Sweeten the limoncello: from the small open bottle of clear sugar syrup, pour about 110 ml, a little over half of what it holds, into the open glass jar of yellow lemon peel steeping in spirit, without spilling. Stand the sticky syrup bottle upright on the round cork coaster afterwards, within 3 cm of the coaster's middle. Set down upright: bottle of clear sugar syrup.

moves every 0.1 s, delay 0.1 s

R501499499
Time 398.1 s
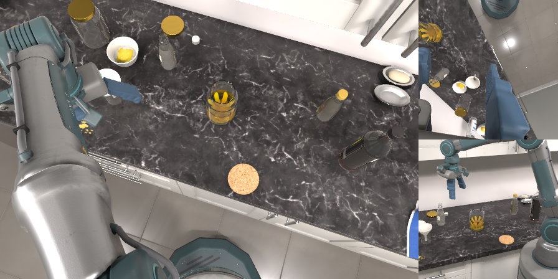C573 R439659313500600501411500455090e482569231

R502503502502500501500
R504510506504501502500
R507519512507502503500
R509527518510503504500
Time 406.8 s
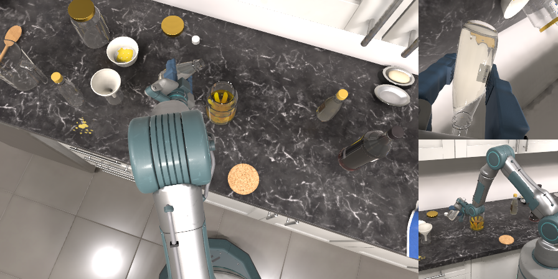C573 R473713378488534593439423520052e488604278

R511493478499506513500
R510495481499505510500
R508495484499503507500
R504496490499502504500
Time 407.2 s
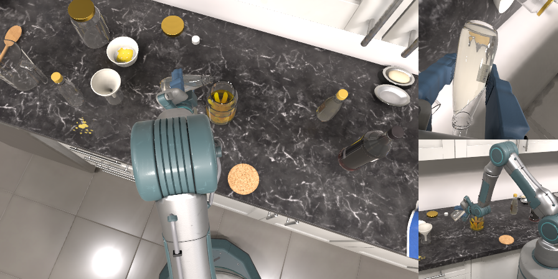C573 R478711370489534593458413527052e490600275

hold
hold
hold
hold
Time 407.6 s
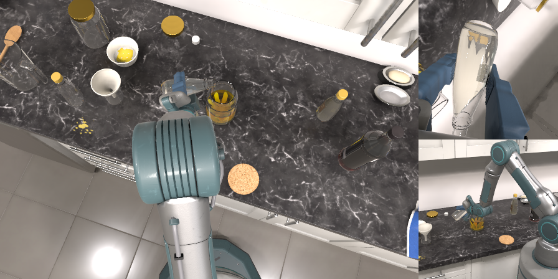C573 R479710368490534593461412528052e490599275

hold
hold
hold
hold
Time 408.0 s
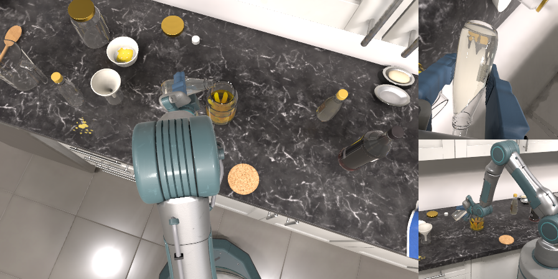C573 R479710368490534593461412528052e490599275

hold
hold
hold
hold
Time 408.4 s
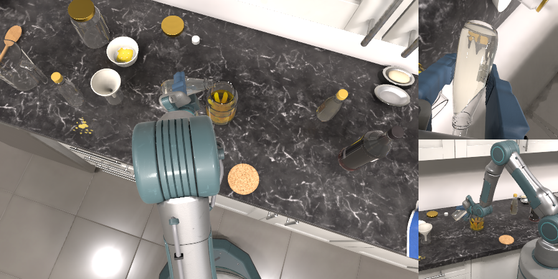C573 R479710368490534593461412528052e490599275

R506496501499502507500
R511494504499505514500
R511492505498506517500
R507491504498506516500
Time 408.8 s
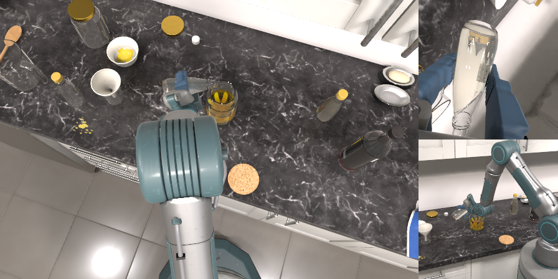C573 R481710369489534593471409530052e492598275

R503491502499505513500
R501493501499504509500
R501494501499503507500
R501494501499503507500
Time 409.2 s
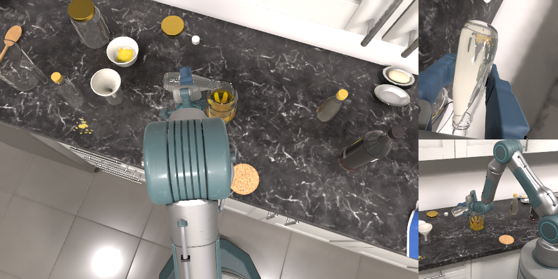C573 R483707371489534593491406534052e494597274

R501494500500503507500
R501495500500502506500
R501495500499502506500
R502495500499502506500
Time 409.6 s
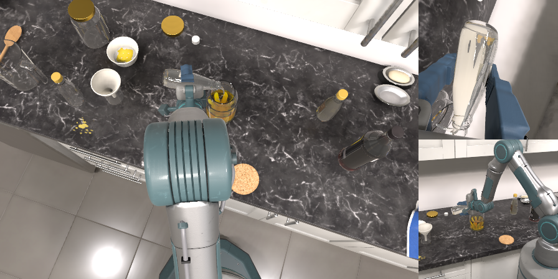C573 R484706372490534593501406534052e494596273

R501495500499502505500
R501495500500502504500
R501495500500502504500
R501495499499502505500
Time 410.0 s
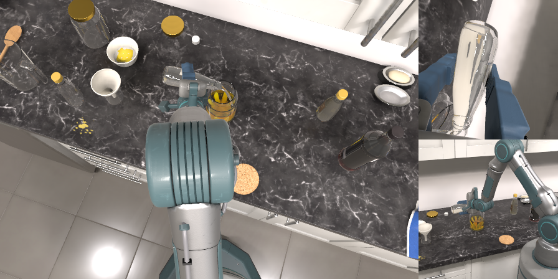C573 R485705372490534593509407535052e495596273

R502495499499501504500
R501494499500501503500
R501495499500501503500
R500495499500501503500
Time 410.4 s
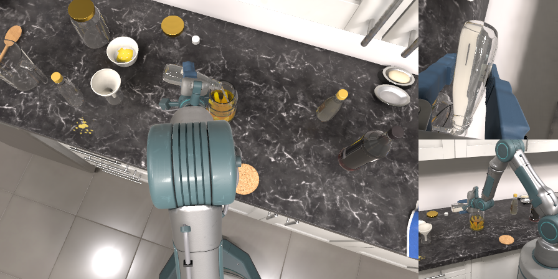C573 R485704373490534593515408536052e495595272

R501496499500501502500
R501496499500501502500
hold
hold
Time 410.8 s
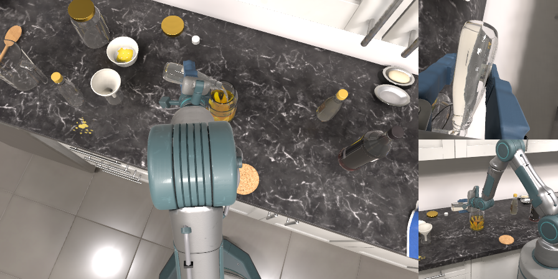C573 R486703373490534593520409535052e496594272

hold
hold
hold
hold
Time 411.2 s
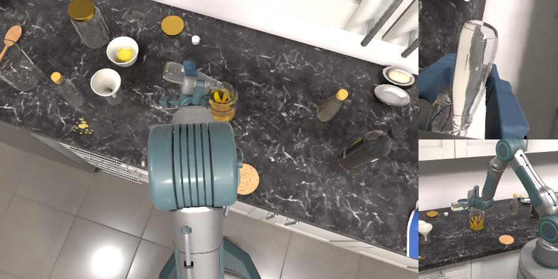C573 R486703373490534593520409535052e496594272

hold
hold
hold
hold
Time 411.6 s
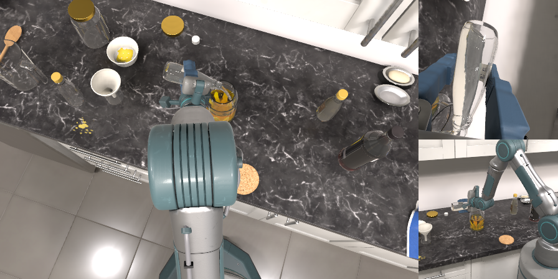C573 R486703373490534593520409536052e496595272

hold
hold
hold
R499498498
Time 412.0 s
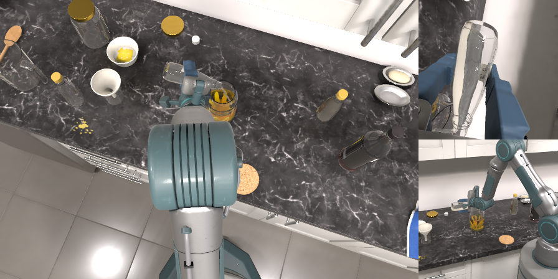C573 R486703373490534593520409536052e496595272

R497501497500498495500
R495505495501496490500
R495508494502495486500
R495508493502494484500
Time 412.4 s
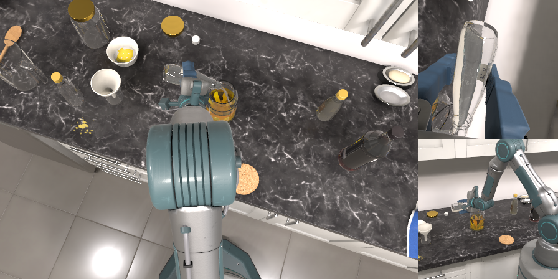C573 R485704372490534593512407536052e495595272

R495507493502493482500
R496506492502493482500
R495506493502494483500
R493504494502494484500
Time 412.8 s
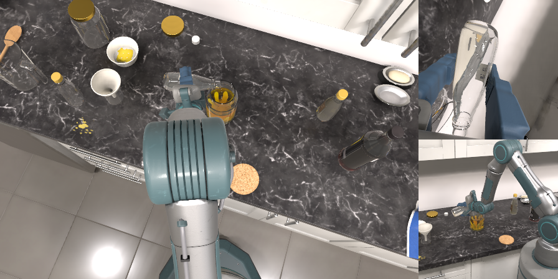C573 R483708370490534593486407533052e494597274

R493502496501495487500
R496501497501496491500
R498500497500498495500
hold
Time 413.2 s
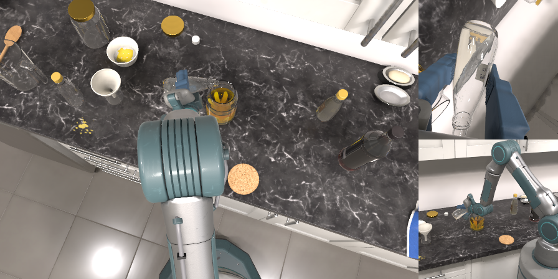C573 R481710369489534593466410529052e492599275

hold
hold
hold
hold
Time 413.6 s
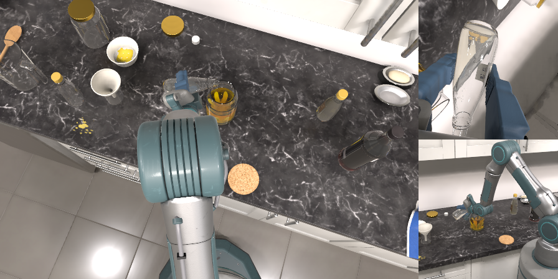C573 R481710369489535593465411529052e492599275

hold
hold
hold
R501495490501499498500
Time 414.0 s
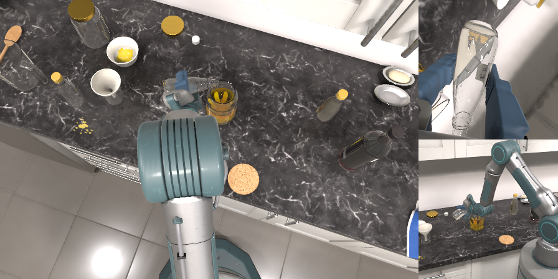C573 R481710369489535593465411529052e492599275

R501493480501498495500
R502491470501496491500
R503490466502494488500
R506491462502491486500
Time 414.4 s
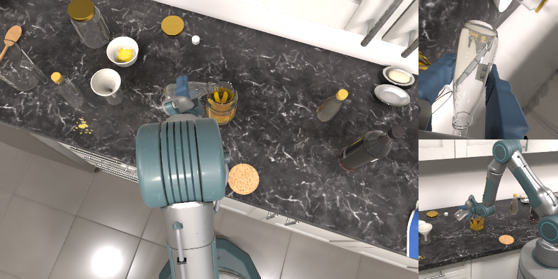C573 R481708362489535593458413527052e492596272

R509492461502489485500
R512494463503488485500
R513497465503487486500
R513499468503486487500
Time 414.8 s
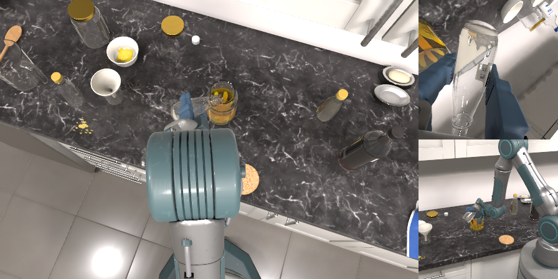C573 R485706347483534592438424517052e497590268

R514501470503486487500
R514502472504486488500
R514504473504486488500
R514504474505486488500
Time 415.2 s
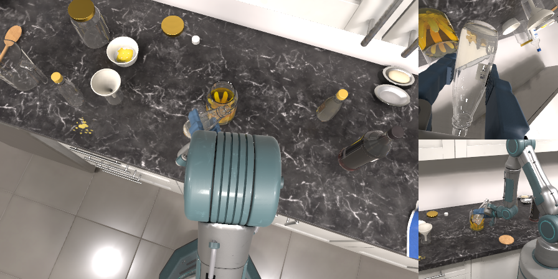C573 R491707335472534590423436501052e508590267

R514505475505485488500
R515506475505485489500
R516508475505486489500
R516509475506486489500
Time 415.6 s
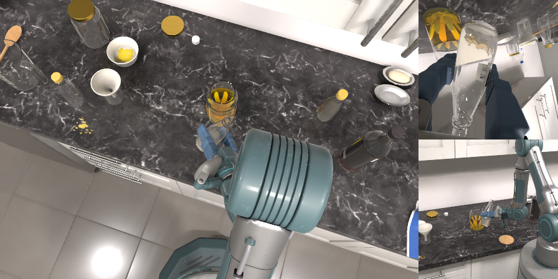C573 R497709325460534585415451480052e523593267

R516510475507486488500
R518512474507487488500
R519515473507487488500
R521519472508488488500
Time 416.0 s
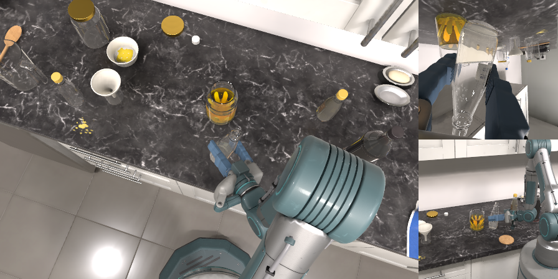C573 R504714315450534580414468460052e538598265

R522523472508489488500
R521527474508491489500
R518529478507493490500
R512527484504496493500
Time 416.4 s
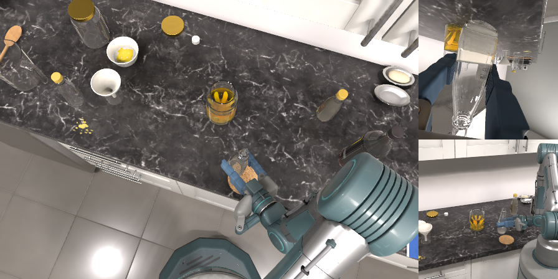C573 R514724304443534575418488444052e556608261

R507523490
R503518495
R502513497
R501509498
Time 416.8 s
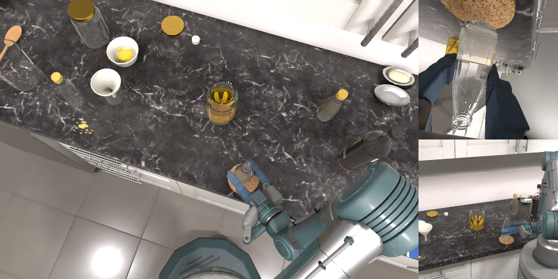C573 R517735300443534574420495441052e565619261

R500506498
R499502499501500499500
hold
R500498498
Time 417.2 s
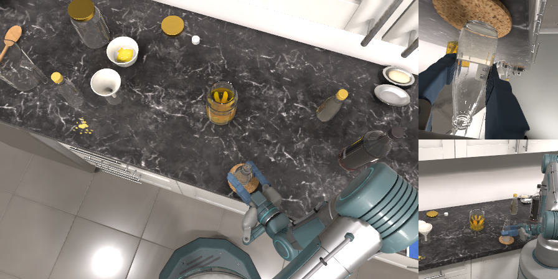C573 R518738299443534575420495441052e567623262

hold
R500499498
R499500499
R499502499
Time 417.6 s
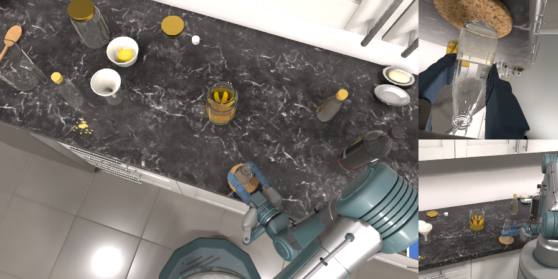C573 R518738299443534575420495441052e567623262

hold
hold
hold
R500500499500500501538
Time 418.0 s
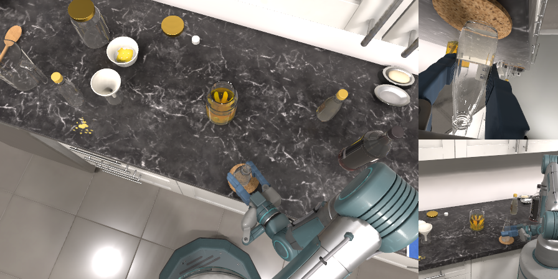C573 R518739299443534575420496440052e567624262

hold
hold
hold
hold
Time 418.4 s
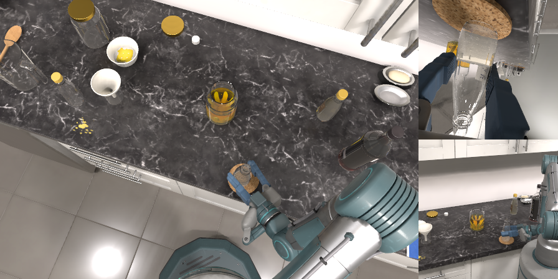C573 R518739299443534575420496440069e567624262

hold
R500498496
R499496491
R502493484
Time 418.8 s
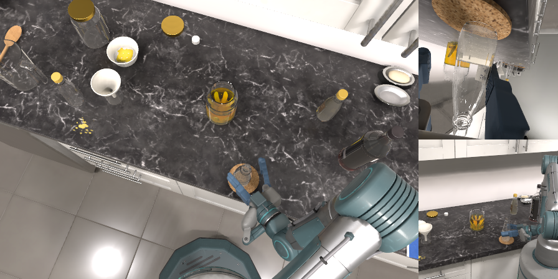C573 R518739299443534575420495440090e567624262

R507489477
R514484470
R521479464
R523479464
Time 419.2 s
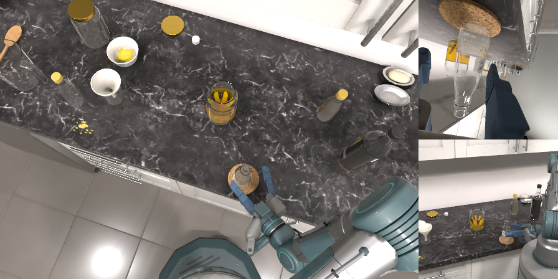C573 R521735291443534575420495441090e573621253

R521482469
R516486477
R512490483
R507493489
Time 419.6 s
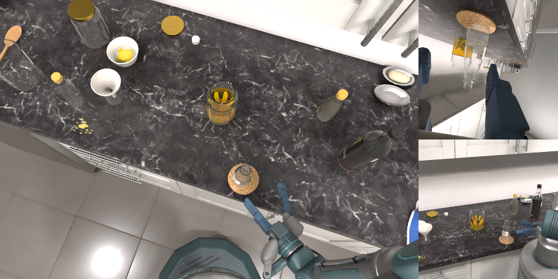C573 R530728278443534575419495441090e580613235

hold
hold
hold
hold
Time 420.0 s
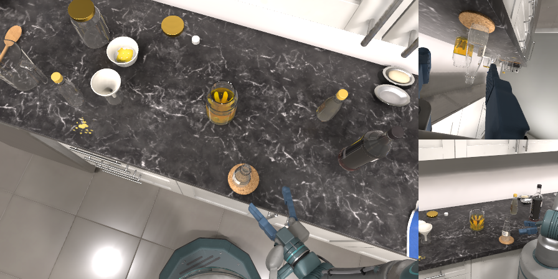C573 R532727275443534575420495441090e580611231

hold
R499499500
hold
hold
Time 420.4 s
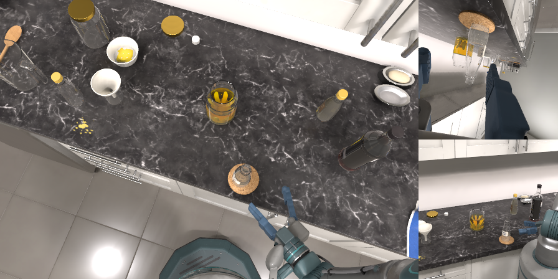C573 R531727276443534575420495440090e580611232

hold
hold
hold
hold
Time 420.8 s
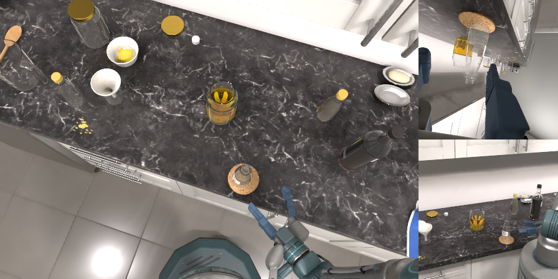C573 R531727276443534575420495440090e580611232

hold
hold
hold
hold
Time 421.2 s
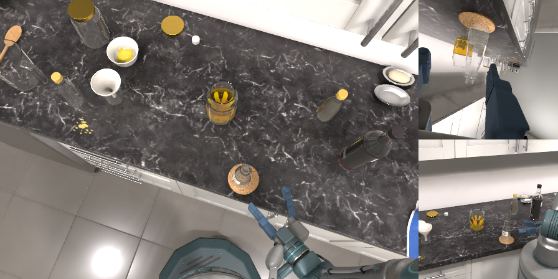C573 R531727276443534575420495440090e580611232

hold
hold
hold
hold
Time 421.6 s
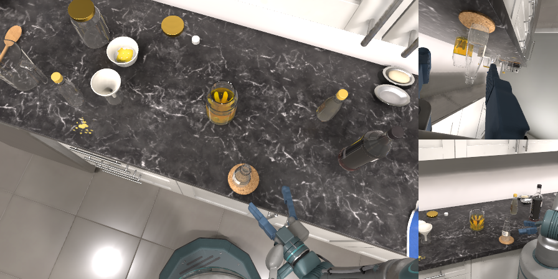C573 R531727276443534575420495440090e580611232

hold
hold
hold
hold
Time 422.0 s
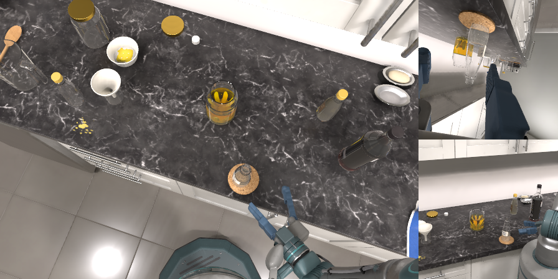C573 R531727276443534575420495440090e580611232

done
